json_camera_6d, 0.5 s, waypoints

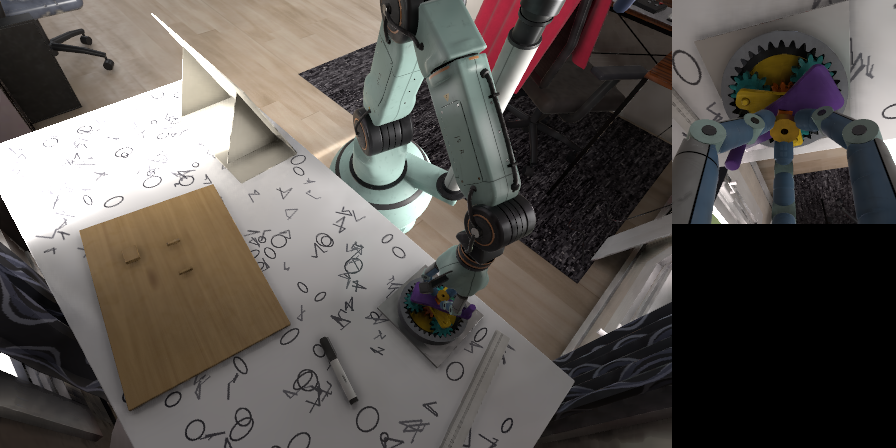R 219 145 746, -9 59 80, 0 -80 59, 20, tips 0 -17 146, 17 9 146, -15 8 146. Base. Camera 753, 9 -59 -80
{"arm": {"position": [0.219, 0.145, 0.746], "rotation": [-0.996, -0.058, -0.070, 0.005, -0.804, 0.595], "gripper": 0.020, "thumb": [0.000, -0.017, 0.146], "index": [0.017, 0.009, 0.146], "middle": [-0.015, 0.008, 0.146]}, "base": [0.000, 0.000, 0.000]}

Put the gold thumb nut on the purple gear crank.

{"arm": {"position": [0.219, 0.147, 0.747], "rotation": [-0.843, -0.476, 0.251, 0.530, -0.656, 0.537], "gripper": 0.005, "thumb": [0.000, -0.007, 0.142], "index": [0.004, 0.002, 0.139], "middle": [-0.003, 0.001, 0.140]}, "base": [0.000, 0.000, 0.000]}
